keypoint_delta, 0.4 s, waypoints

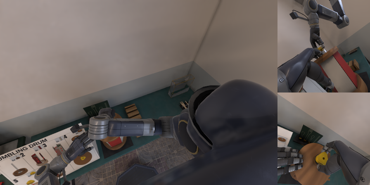R -173 609 265, 1 100 0, -18 0 98, 42, tips 17 19 124, 25 76 125, 6 76 125, -10 41 56, -22 41 51. L -247 693 185, 57 59 56, -43 80 -41, 96, tips 15 12 123, 21 -105 124, 4 -106 125, -12 -107 122, -28 -104 102. Base. Camera 887, 0 79 61, 100 0 0

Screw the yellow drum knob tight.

R500501501555499497445500500t498486500i499513500m501517500r500499506l500498505 L502504501501497498496513496t500500500i500514503m500509501r500500500 B500500500
